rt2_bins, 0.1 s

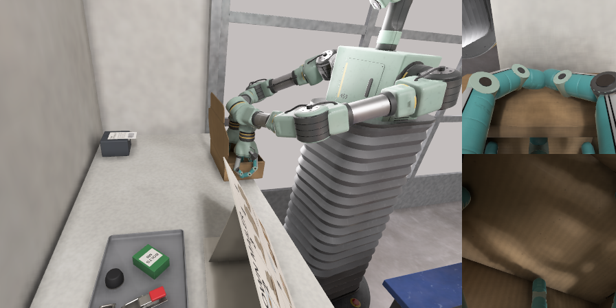R 427 -275 15, 0 -1 -100, 11 99 -1, 142, tips 0 -77 147, 72 42 146, -71 42 146. L 444 -111 24, 1 10 -99, 92 40 5, 4, tips 0 11 141, 5 2 138, -12 -7 141. Base. Camera 861 666 549, -37 -82 -44, -92 37 8

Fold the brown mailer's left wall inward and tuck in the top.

0 129 128 135 128 128 128 0 128 132 129 119 124 133 131 126 130 128 127 130 128 128 128 255 128 134 132 134 124 134 122 124 134 128 128 128
